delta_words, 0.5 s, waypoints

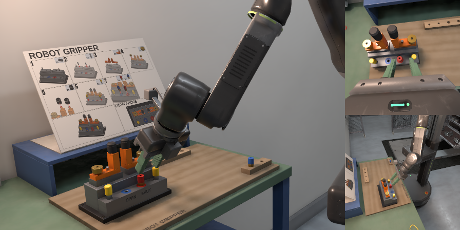R -76 338 886, -40 79 46, 75 0 66, 37. Base. Camera 1308, -2 25 97, 100 6 0

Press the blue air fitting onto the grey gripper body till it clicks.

R right 165 up 13 away 74 cw 27 open 2 B500500500
